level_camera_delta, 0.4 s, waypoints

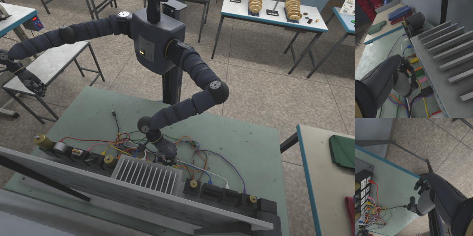R -678 707 622, 84 34 -41, -31 94 14, 10, tips 18 29 107, 18 65 108, 6 43 74, -10 41 66, -22 40 59. L -11 767 269, -7 95 -31, -97 0 23, 0, tips 17 -38 105, 19 -53 107, 6 -43 68, -10 -40 60, -21 -40 54. Base. Camera 862, 4 82 57, 100 -5 0

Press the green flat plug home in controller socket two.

R499502497500500500500t500500499i500501500m500500500r500500500l500500500 L497499488499501500501t503486492i502514491m500499495r500499497l500498497 B500500500
